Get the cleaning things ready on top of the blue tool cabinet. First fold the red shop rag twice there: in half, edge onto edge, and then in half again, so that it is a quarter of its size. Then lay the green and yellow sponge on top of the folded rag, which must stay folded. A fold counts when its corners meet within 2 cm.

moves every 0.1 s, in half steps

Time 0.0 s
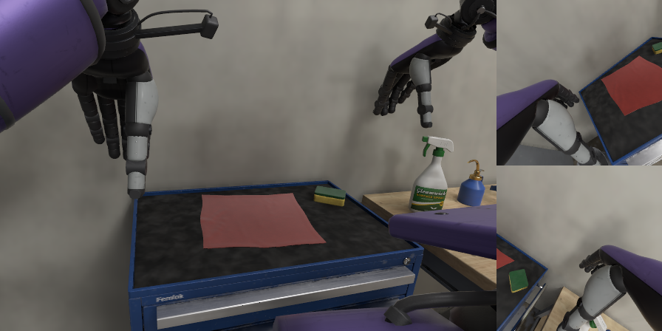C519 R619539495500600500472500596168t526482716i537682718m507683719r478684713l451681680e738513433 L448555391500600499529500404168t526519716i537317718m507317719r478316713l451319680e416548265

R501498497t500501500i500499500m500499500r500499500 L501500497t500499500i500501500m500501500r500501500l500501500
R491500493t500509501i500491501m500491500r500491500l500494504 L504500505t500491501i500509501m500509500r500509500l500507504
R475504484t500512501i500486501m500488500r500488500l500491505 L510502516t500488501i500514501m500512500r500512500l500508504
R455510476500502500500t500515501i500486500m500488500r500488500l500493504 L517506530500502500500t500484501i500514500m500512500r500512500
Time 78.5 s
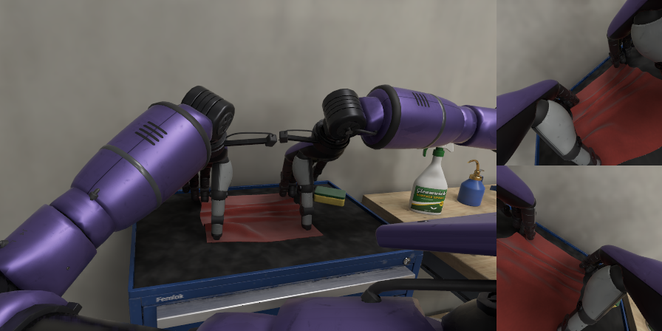C519 R539604461498600502484498599168t527482716i537682718m507684719r478684713l451681680e669536432 L480604444501600502517502401168t527514716i537320719m507317720r478316713l452323682e429576308

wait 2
R501502496t499500500
hold
L501504496t500499500m500501499
R501502496t500501500
hold
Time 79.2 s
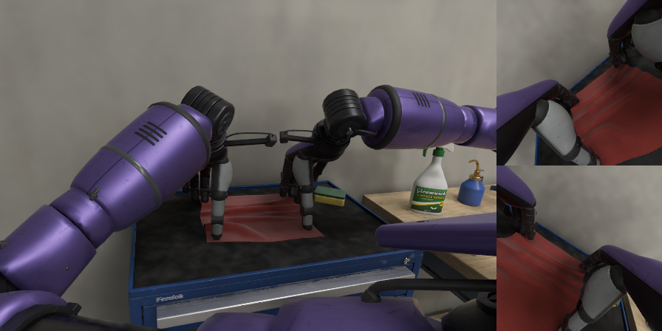C519 R539604461498600502484498599168t526481716i537682718m507683719r478684713l451681680e669536432 L480604444501600502517502401168t527513716i537320719m507316719r478316713l452323682e429576308

R502502495
Rm500498501 Lm500501501
hold
R501502496t500501500
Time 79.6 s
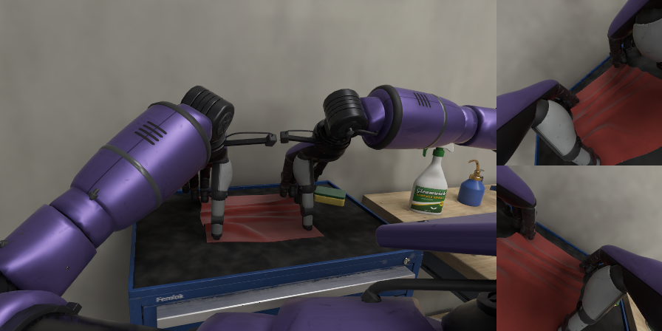C519 R539604461498600502483498599168t526482716i537682718m507683719r478684713l451681680e669536432 L480604444501600502517502401168t527513716i537320719m507316719r478316713l452323682e429576308

Lt500499501
Rt500499500
Lt499500500m500502501
R502502495
hold
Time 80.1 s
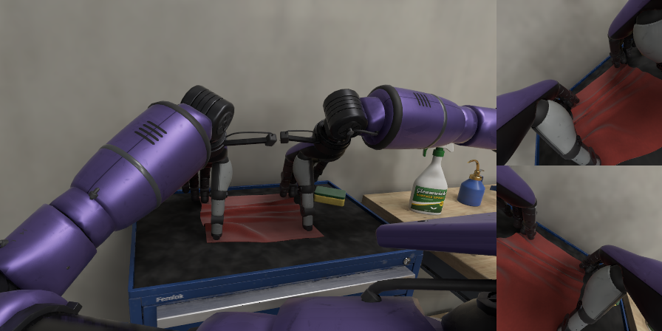C519 R539604460498600502483498599168t526481716i537682718m507683719r478684713l451681680e669536432 L480604444501600502517502401168t527513717i537320719m507317719r478316713l452323682e429576308

hold
hold
R501504496
hold
Lt501500500
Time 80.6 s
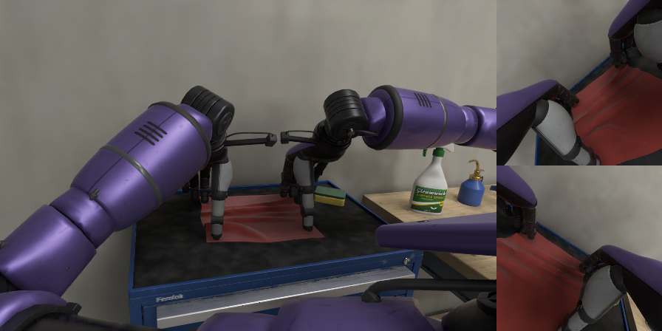C519 R539604460498600502484498599168t526481716i537682718m507683719r478684713l451681680e669536432 L480604444501600502517502401168t527513717i537320719m507317719r478316713l452323682e429576308

R502502495
hold
hold
hold
R501504496
hold
hold
hold
Lm501502500
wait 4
Lm500502500
hold
Rt501501500
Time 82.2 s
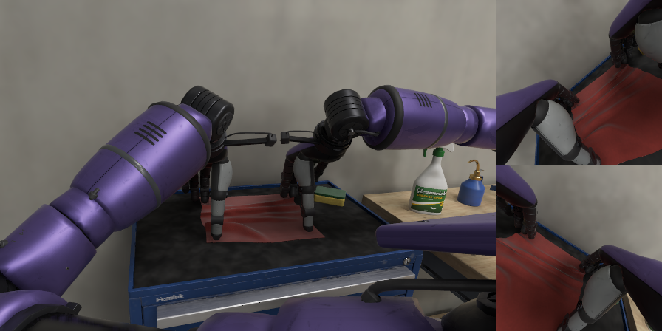C519 R539604460498600502484498599168t526481716i537682718m507683719r478684713l451681680e669536432 L480604444501600502517502401168t527513716i537320719m508317719r478316713l452323682e429576308

Rt501502500 Lm499501501
Rt501502500m501498500
Rt501504501
Rt501504501
R501502496
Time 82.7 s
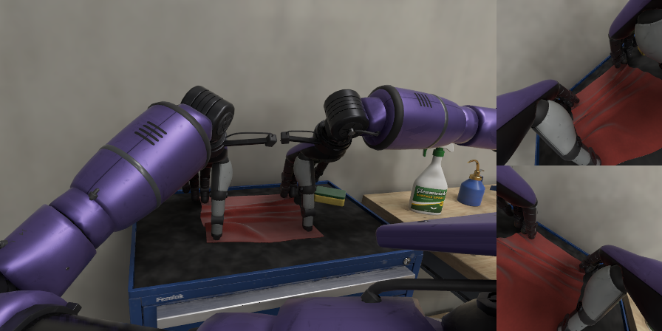C519 R539604460498600501484498599168t527484716i537682718m508683719r478684713l451681680e669536432 L480604444501600502517502401168t527513716i537320719m507317719r478316713l452323682e429576308

Rm500498501
Rt500501500
Rm499498501
Lt499500500
hold
Rt499501500
hold
Lm500500501
hold
Lt501500500
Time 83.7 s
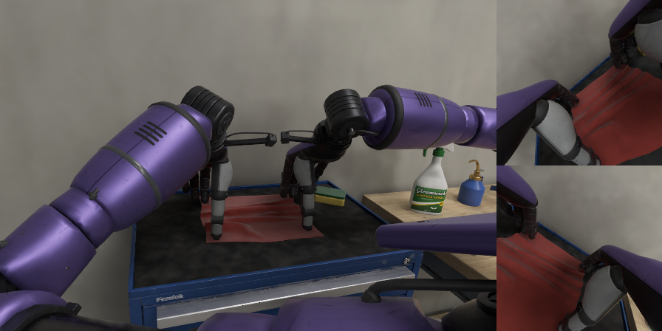C519 R539604460498600501483498599168t527487716i537682718m507683719r478684713l451681680e669536432 L480604444501600502517502401168t527513716i537320719m507317720r478316713l452323682e429576308

hold
hold
R501490497t500507503i500494501m500496500r500497500l500498501 L501492497t500493503i500502501m500503500r500503500l499504502
R501478497t500517502i500485501m500489500r500489500l500492504 L501478497t499484502i500510500m500511499r500511500l499510505
R500470500t500515501i500485501m500489500r500488500l500492504 L500470500i500511500m500511499r500512500l499510505
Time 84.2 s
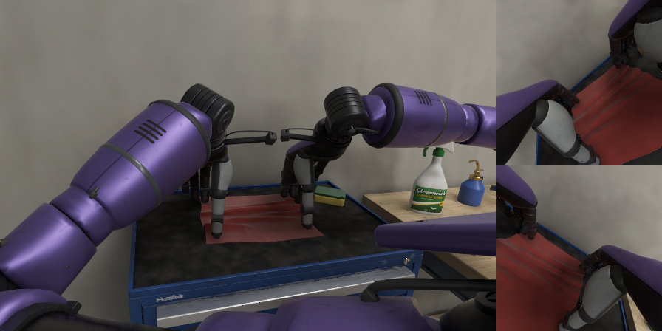C519 R539603460498600501483499599163t527490718i537678719m507680720r478682713l451679681e669535432 L480603443501600502517502401164t527510718i537321719m507319720r478318713l452328684e429575309

R501472502t499507499i500488500m500488500r500488500 L501472502t499493499i500510500m500511500r500512500
R499480509t499500499i500495500m500488500r500488500 L499480504t500501499i500504500m500512500r500512500
R498490513t500502500i500495500m500489500r500489500l500498501 L499490509t500500499i500505500m500505500r500506500
R498494513t500503500i500496500m500495500r500495500 L497494510m500505500r500505500
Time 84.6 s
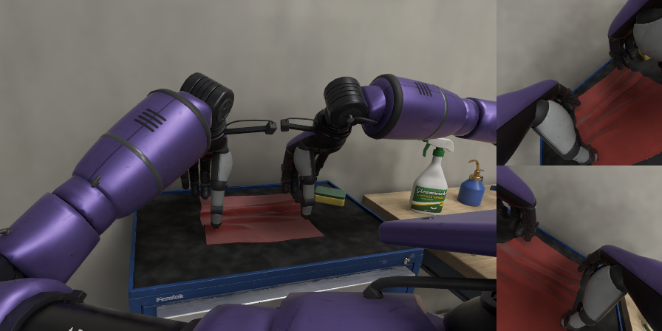C519 R539598462499600500484500599134t526502718i537663719m507662719r478663713l451672684e669533432 L480598445502600501517501401138t526499718i537334720m507336719r478336713l451335688e429574312

R498496511t500504500i500498500m500500499r500497500l501496502 L499496509i500504500m500502500
R498498511t500513501i500494501m500498500r500499500l501491504 L499496509t500492501i500503501m500504500
R500500511t500502500i500498500m500498500l500502499e496522499 L501500508t500500501i500502500m500501500
R500504511t500508500i500494500m500495500l500498501 L499504504t500501500
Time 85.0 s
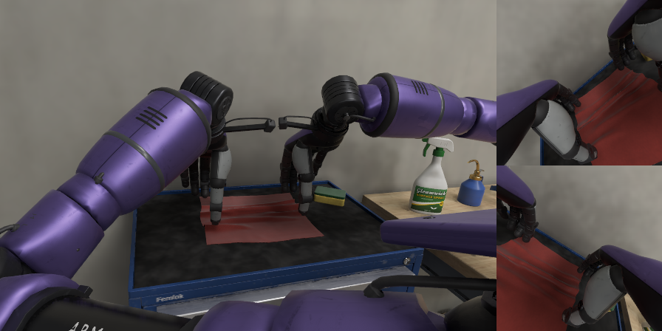C519 R538598465499600500483500599120t526512719i536657720m507659719r478660713l452666687e668533432 L480598447502600501517500401129t526494718i537339720m507339719r478337713l451335688e430574314

R501506508t500493499i500502499m500499500l500497501 L501506502
R499506503m500501500 L499506498
R499508498 L501508497
R501512497m500501500l500498501 L501510497
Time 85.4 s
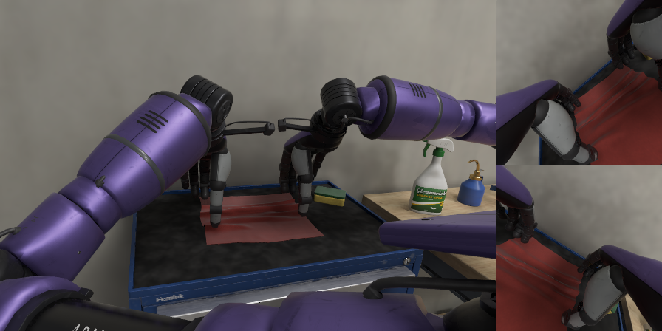C519 R538600466499600500484500599127t526506718i536658719m507659719r478660713l452663688e668534432 L480600448501600501517501401133t526497718i537339719m507338719r478337713l451335688e430575313

R501514497l500500501 L501512497
R501514497l500499501 L501512497
R501512496l500501500 L501512497
R501512496 L501512497
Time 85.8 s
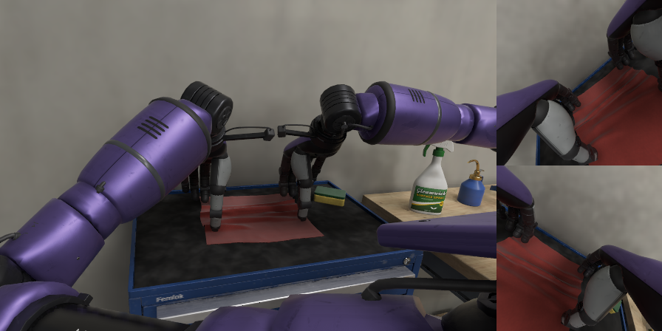C519 R538603466498600500484499599127t526505718i536659719m507659719r478660713l452662689e668536432 L480603448501600501517501401133t526497718i537339719m507338719r478337713l451335688e430576312

R501510497 L501510497
Rl500501500 L501506497
hold
hold
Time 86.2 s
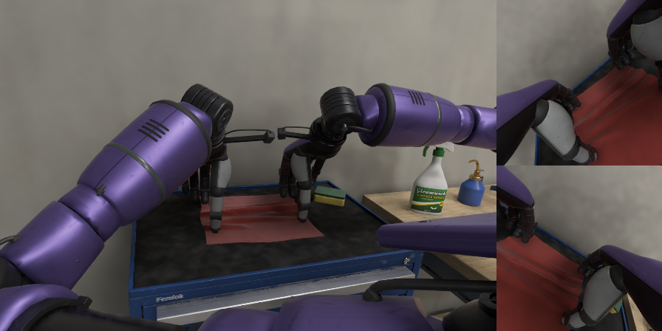C519 R538604466498600501484499599128t526505718i536659719m507659719r478660713l452662689e668536432 L480604448501600501517501401133t526498718i537339719m507338719r478338713l451335688e430577312

hold
Rt500496500i500504500m500504501r500503500l500503499 Lt500505500i500496500m500496501r500496500l500497499
Rt500486500i500511501m500514501r500512500l500509496 L501506497t500515500i500487500m500486501r500487500l500491496
R502506495t500477498i500520500m500525500r500515500l500515493 Lt501523498i500485501m500474500r500482500l500488494
Ri500515500m499527499r500513500 Lt501522495i500489500m500472499r500488500l500488494
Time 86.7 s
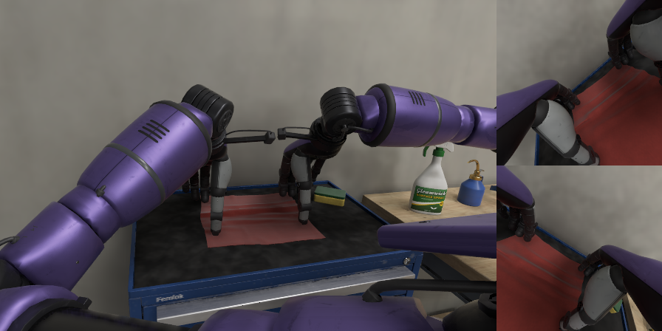C519 R538604466498600501484499599145t526495718i537667720m507667719r478668713l452668687e668536432 L480604448501600502517502401152t526508718i537329720m507330720r478329713l452330686e430577312

Rt500490498m499520498r500510500 Lt501515495m500480498r500491500l499491495
Rt500496499i500501500m499512499 Lt500507497i500495498m500489498
Rm500506499 Lt499497502m500497500
Rt501498499m500502500 Lt499493503i500496499m500501500
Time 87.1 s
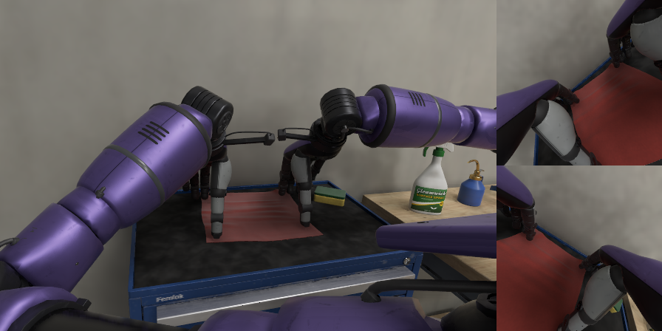C519 R538605466498600501484499599168t526481716i537680719m507691718r478681713l451678681e669537432 L480605448501600502517502401168t527526713i537319718m507305718r478316713l452323682e430577311

Rt501500500m500497501 Li500499500m500505501
Rt501503500m500495501 Lt500495502m500507501
Rt501506502m500493501 Li500501500m500508501
Rt501508502m500492501 Lt501497501m500509501
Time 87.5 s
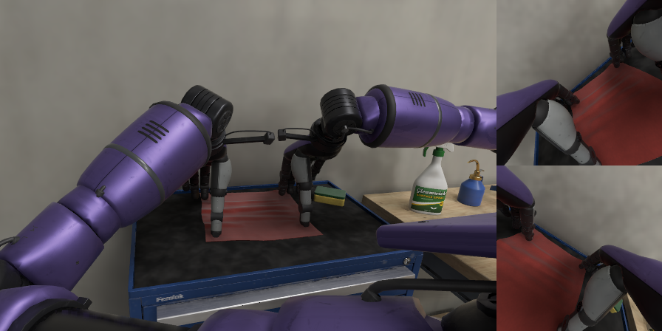C519 R538604466498600501484498599168t527483716i537680719m507688718r478681713l451678681e669537432 L480604448501600502517501401168t526519716i537323720m507310718r478316713l452323682e430577312

Rm500492501 Lm500508501
Rm500493501 Lm500507501
Rm501493501 Li500494498m500506501
Rt500501500
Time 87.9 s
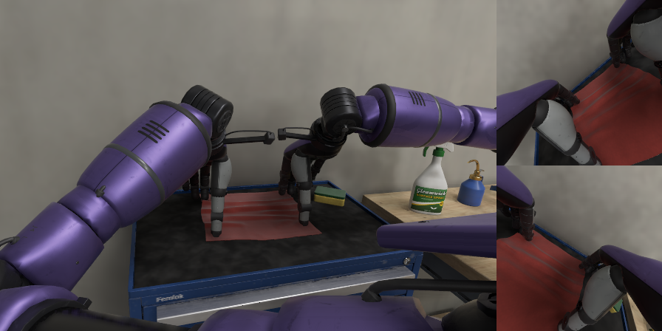C519 R538604466498600501484499599166t527489717i537680719m507682719r478681713l451678681e669537432 L480604448501600502517502401168t527518716i537323720m507316719r478316713l452323682e430577312

Rm500495501 Lm500504501
Rt499501500m500496501
Lm500503502
hold
hold
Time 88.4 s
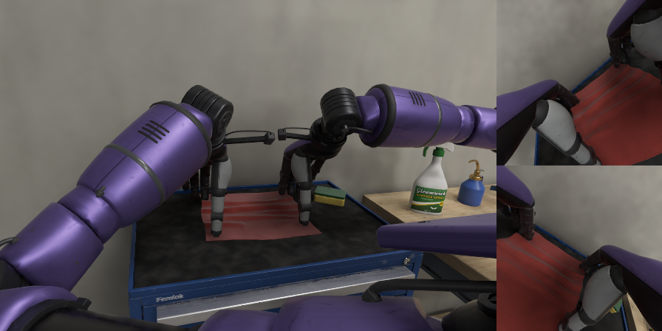C519 R538604466498600501484498599165t527489717i537680719m507679719r478681713l451678681e669536432 L480604448501600502517502401168t527518716i537321719m507318720r478316713l452323682e430577311

hold
Rm500498501 Lm499502500
Lt499500500
Lm499501500
hold
Rm500499500
hold
L499504496
Lt500501500m500501500
Lm501500500
Rm499499500
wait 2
Lm499500500
Rm500499501 Lt500499500
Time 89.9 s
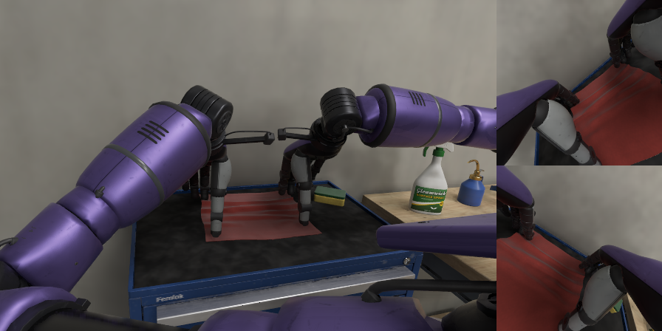C519 R538604466498600501483499599165t527489717i537680719m507680719r478681713l451678681e669537432 L480604448501600502517502401168t526519716i537321719m507317719r478316713l452323682e430577311

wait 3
Rm500500501
Rm500500501
Rm501500500 Lm500500501
Rm500500499
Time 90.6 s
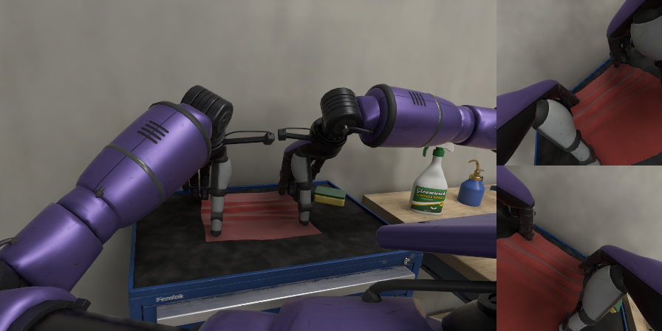C519 R538604466498600502484498599165t527489717i537680719m507680720r478681713l451678681e669536432 L480604447501600502517502401168t526519716i537321719m507317719r478316713l452323682e430577311

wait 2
Lm500499500
Rm500500501
hold
Lt500501499
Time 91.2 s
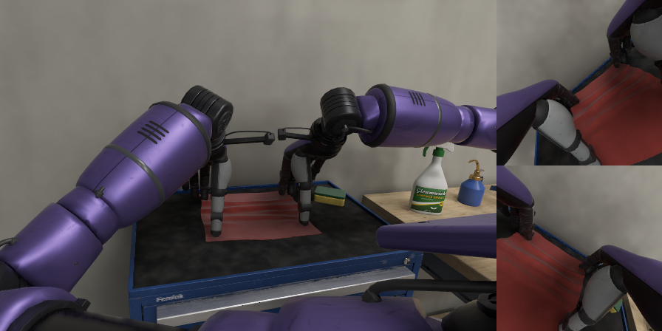C519 R538604466498600501484499599165t527489717i537680719m507680719r478681713l451678681e669537432 L480604447501600502517502401168t526519716i537321719m507316719r478316713l452323682e430577311

Lt500503499
Lt500504498
R501504497 Lt500500501m500501500
L501504497t500498501
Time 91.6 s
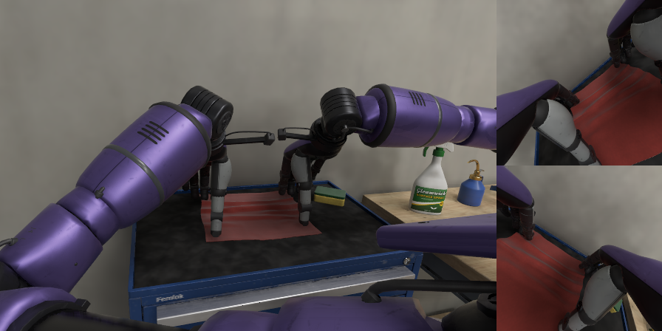C519 R538604466498600501484498599165t527489717i537680719m507680719r478681713l451678681e669536432 L480604448501600502517502401168t526522714i537321719m507316719r478316713l452323682e430577311

R501504496
L501502496t500498501
R502504495
R502504493 L501502496
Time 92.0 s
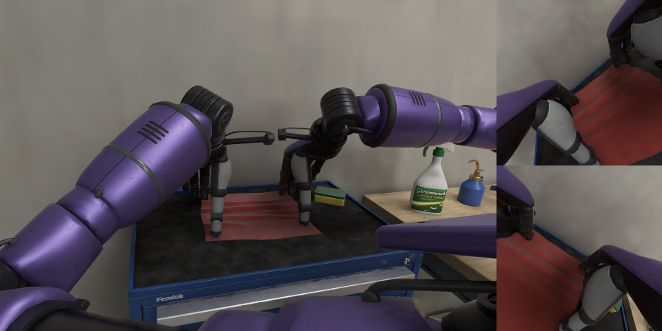C519 R538604465498600501484498599165t527489717i537680719m507681719r478681713l451678681e669536432 L480604447501600502517502401168t526519716i537321719m507316719r478316713l452323682e430577311

hold
L501504496
R502504493t501500500 Lt501499501m500503501
Rm500498500 L502504495
hold
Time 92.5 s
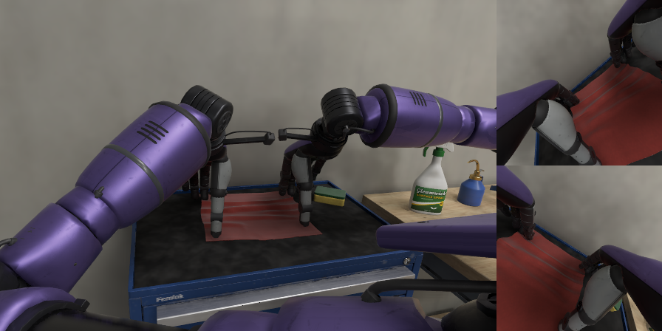C519 R539604465498600501484498599165t527489717i537680719m507682719r478681713l451678681e669536432 L480604447501600502517502401168t526519716i537321719m507316719r478316713l452323682e430577311

R501504496m500497501 L501504496
R500504494 L501504496m500503500
hold
R502504493 L501504496
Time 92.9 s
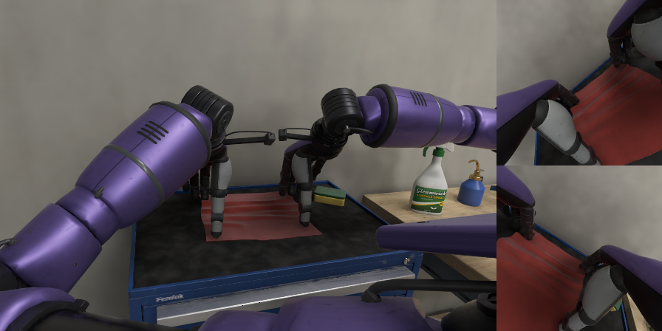C519 R539604465498600501484498599165t527489717i537680719m507681719r478681713l451678681e669536432 L480604447501600502517502401168t527518716i537321719m507317719r478316713l452323682e430577311

R502504493m500497500 L501504496
Rm499496500
Lm500502501
hold
hold
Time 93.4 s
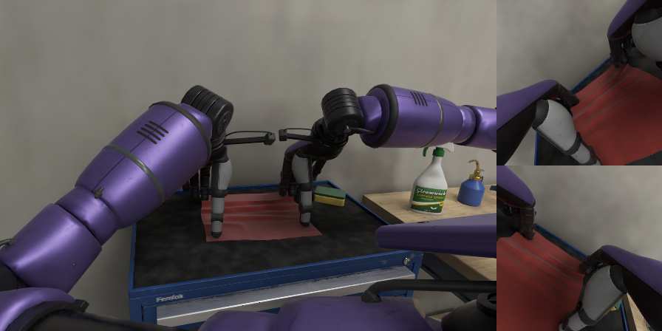C519 R539604464498600501484499599164t527489717i537680719m506679719r478681713l451678681e669536432 L480604446501600502517502401168t527518716i537321719m507317719r478316713l452323682e430577311

Lt500501500
Rt499500500m500499501
hold
Rm501499501
Lt499500500
Lt499499500
R499502498t499507503i500498500m500497500r500497500l500498501 L501500496t499495501i500501500m500505500r500503500l500504502
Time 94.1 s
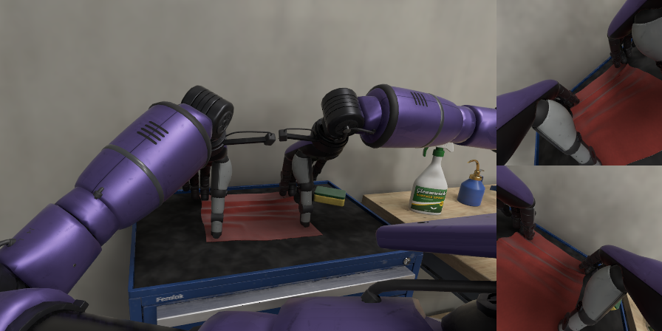C519 R539604464498600501484498599164t527489717i537680719m507679720r478681713l451678681e669536432 L480604446501600502517502401168t526519716i537321719m507317719r478316713l452323682e430577310

R499482496t499515501i500490500m500489499r500489500l500491504 L501482496t500488501i500510500m500512500r500512500l500511505
R501460496t500513501i500488500m500489500r500489500l500492504 L499460498t501483501m500512500r500512500l500511505e509484531
R501456497t500505499i500490500m500488500r500489500l500496502 L500454500t500486501i500506499m500512500r500512500l499511505
R503466497t500506499i500489500m500487500r500489500l500497502 L503464497t500487500i500508499m500512500r500512500l499513503
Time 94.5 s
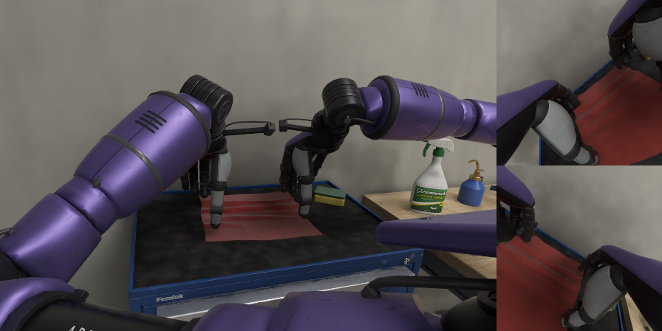C519 R539598464498600500484499599138t527502719i537667720m507668719r478669713l451670685e669533432 L480598446502600501517501401145t526502718i536331720m507330719r478329713l453340690e430574312

Rt500508499i500489500m500488500r500488500l500495502 Lt500487500i500511500m500512500r500512500l499513502
R499498498t500509500i500490500m500488500r500488500l500493503 L500498500t500488500i500511500m500512500r500512500l500512500
Rt500510500i500489500m500488500r500488500l500489504 Lt500488500i500511500m500512500r500512500l500510499
Rt500510500i500489500m500488500r500488500l500486502 Lt500489500i500511500m500512500r500512500l500510500
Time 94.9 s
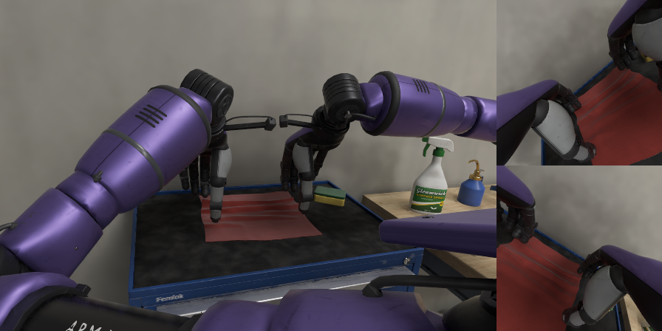C519 R539597464498600500484500599114t526512718i536653720m507651719r478653713l452659690e668532432 L480597446502600501517501401115t526487718i536345720m507346719r478345713l452356691e430573313

Rt500509500i500489500m500488500r500488500l500488501 Lt500490500i500511500m500512500r500512500l500512500
Rt500508500i500489500m500488500r500488500l500491499 L499500498t500490500i500511500m500512500r500512500l500512500
Rt500509500i500488500m500488500r500488500l499491499 L500500500t500490500i500511500m500512500r500512500l500511500
Rt500509500i500488500m500488500r500488500l499489500 Lt500491500i500512500m500512500r500512500l500512500
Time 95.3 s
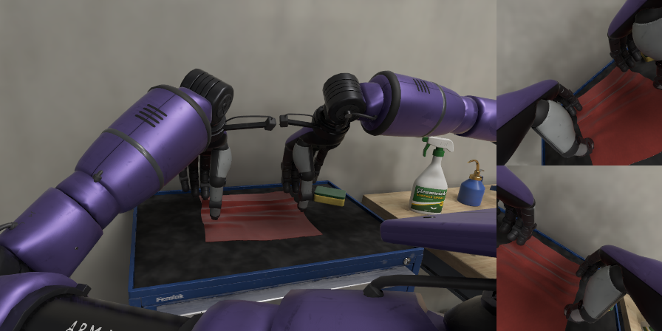C519 R539597464498600500484499599090t526522718i536640720m507637719r478640713l452645691e668532432 L480597446501600501517501401091t526476718i536358720m507360719r478359713l452370691e430573313

R501498497t500509500i500488500m500488500r500488500l500488500 Lt500491500i501512500m500512500r500512500l500512500
Rt500510500i500487500m500488500r500488500l500487500 L500498500t500491500i501512500m500512500r500512500l500505500
Rt500510500i500487500m500488500r500488500l500488500 Lt500490500i500513500m500512500r500512500l500504500
Rt500511500i500487500m500488500r500488500l500488500 Lt500490500i500513500m500512500r500512500
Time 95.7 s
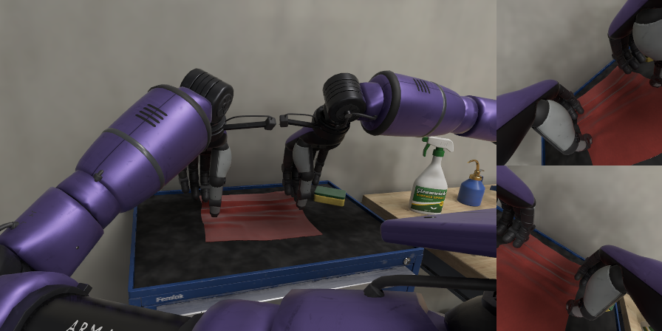C519 R539597464498600500484499599059t527536718i536622720m507620719r478622713l452627691e668532432 L480597447501600501517501401060t526463718i537375720m507378719r478376713l452381691e430573314

Rt500511500i500494500m500495500r500495500l500495500 L502498499t500490500i500513500m500510500r500511500
R501498497t500512500i500494500m500496500r500495500l500495500 Lt500489500i500506500m500505500r500505500
Rt500503499i500496499l500496500 L500498500t500497499i500503499r500503500
Rt501511497i500491498m500495499 Lt501489497i500508498m500505499
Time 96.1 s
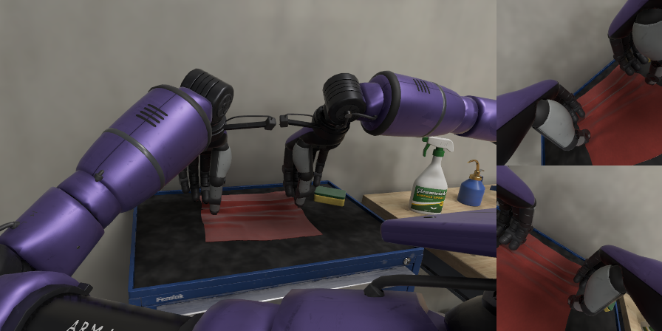C519 R539597464498600500484499599039t527548718i536613720m507613719r478615713l451620691e668532432 L480597447501600501517501401039t526452718i537387720m507387719r479386713l452383691e430573314

Rt500502500i500499500m500499500 L500498500t500501500i500501500m499500500
R499498498t500510498i500497499m500498499 L501496502t500492499i500504499m500502499
Rt499497501i500504501m500502500 Lt501487498i499505499m500502499
Rt499499501 L500498500t500502500i500499500m501500500
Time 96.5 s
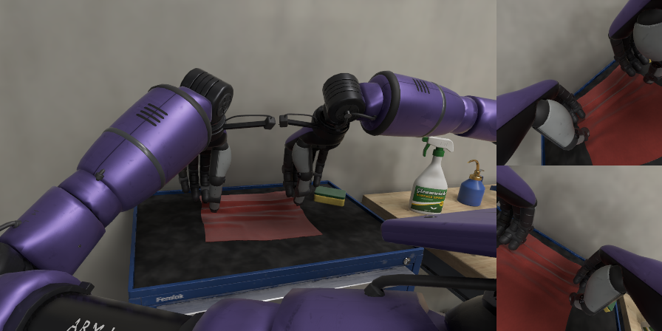C519 R538597464498600500484499599028t527555716i536609718m507610719r478613713l452617691e668532432 L480597448502600501517501401026t527443716i537392718m507389718r479387713l452383691e430573314

L500498500500500500500t500499500i500500501m500501500
Lt499509502i500494501m500498501
R502498499 L500498500i500497501
L500498500
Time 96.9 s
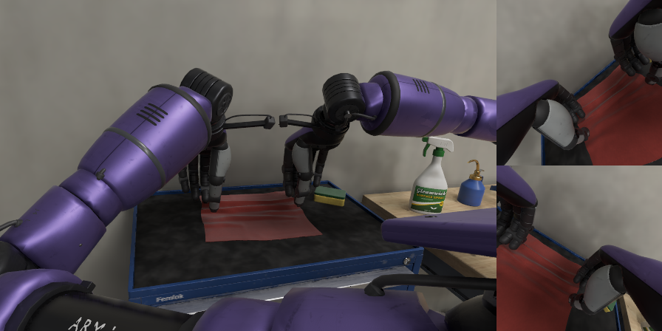C519 R538597464498600500484499599034t526552718i536612719m507612719r478613713l452617691e668532432 L479597448502600501517500401032t527447717i537389719m507389719r479387713l452383691e431573315

L500498500t500501501
L503496501
hold
L500498500500500500500
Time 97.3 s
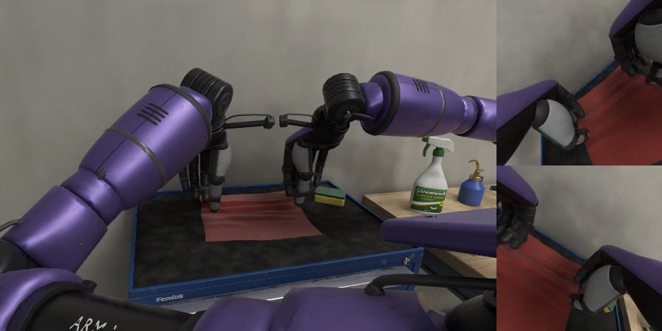C519 R539597464498600500484499599034t526552718i536612719m507612719r478613713l452617691e668532432 L480597449502600501517500401033t526448718i537388720m507388719r479387713l452383691e431573315

hold
L500498500
L501496502
R502498499498500501500
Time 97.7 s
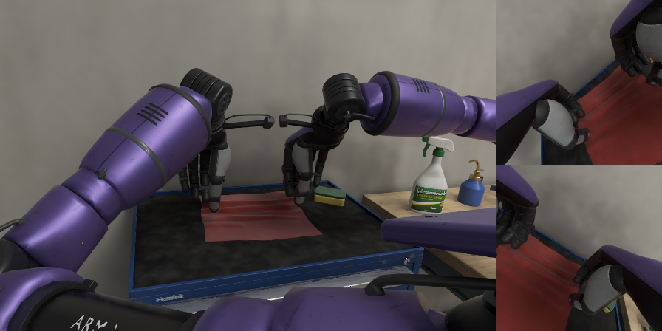C519 R539597464498600500484499599034t526552718i536612719m507612719r478613713l452617691e668532432 L479597449502600500517500401033t526448718i537388720m507388719r479387713l452383691e431573316

L500498500
hold
hold
L502496499
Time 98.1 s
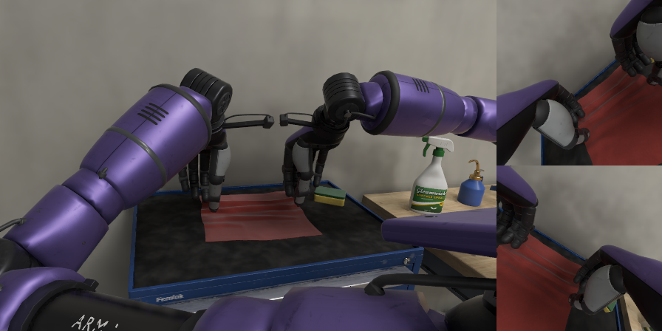C519 R539597465498600499484500599034t526552718i536612719m507612719r478613713l452617691e669532432 L479597450502600500517500401033t526448718i537388720m507388719r479387713l452383691e431573316

hold
L500498500
hold
hold
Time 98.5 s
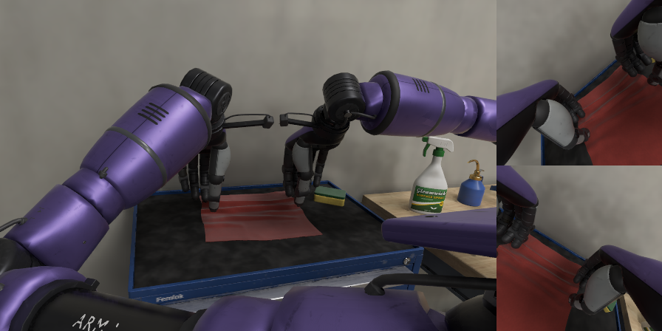C519 R539597465498600499484500599034t526552718i536612719m507612719r478613713l452617691e669532432 L479597450502600500517500401033t526448718i537388720m507388719r479387713l452383691e431573316

hold
L502496499
hold
hold
L501498497
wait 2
R497500499502496499500t500506500i500495500m500493500r500495500l500495500 L501502497500498500500t500495500i500506500m500505500r500505500l500505500
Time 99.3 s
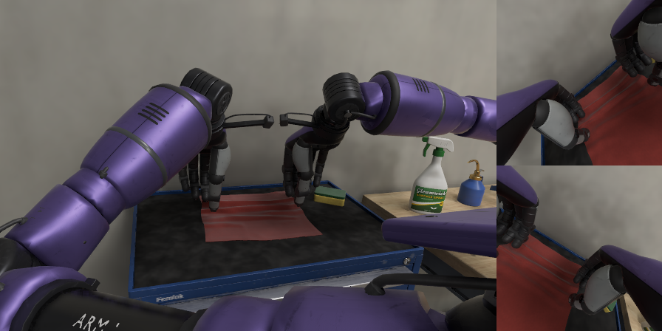C519 R539597465498600500483500599034t526552718i536612719m507612719r478613713l452617691e669532432 L479597450502600500517500401033t526448718i537388720m507388719r479387713l452383691e431573316

R494504500502494499500m500490500 L501506496500494500500
R496508499500494500500t500506500i500495500m500496500r500494500l500495500 L502508495500492500500t500495500i500506500m500505500r500505500l500505500
R499510498501494502500t500505500i500495500m500496500r500494500l500495500 L501508497500494500500t500495500i500505500m500505500r500505500l500505500
R503510497501496502500t500503499i500498500m499500500l500495500 L501510497t500496500r500505500l500505500
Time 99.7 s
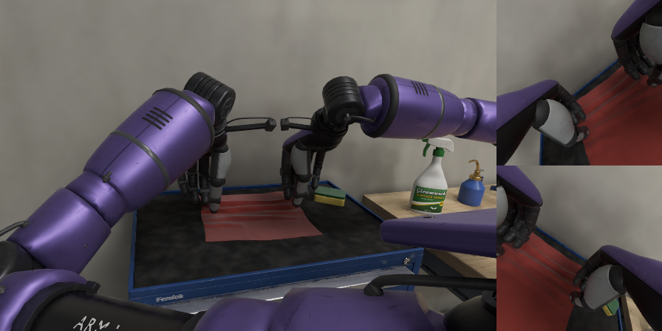C519 R538599465499600500479500598019t526560718i536605720m507604719r478605713l451610691e669533432 L479599450502600501522500402019t527441718i537396720m507395719r478394713l452391691e431574316

R503510497t501510497i500495498m500496499 L501510497t500495499i500504499m500501500
R499510496t500503499i500498499m500499500 L501510497t500499500i500501500m500501500
R499510496t500508498i500495499m500498499 L501510497
R501508497t501511497i500494499m500498499 L501510497i500499500
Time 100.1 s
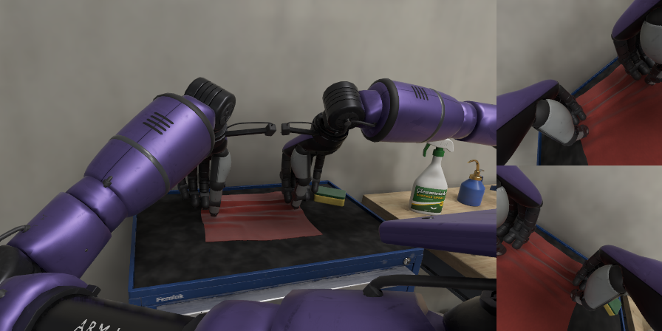C519 R538602465498600500478500598008t527567716i536600718m507602718r478604713l451607691e670534432 L479602450502600500521500402015t527439718i537398720m507397719r479397713l452393691e432575316

R501508497 L501508497
R501510496t499493502i500503501m500501501 L501508497
R501510496t498487504e489526498 L501508497
R501510497 L501510497
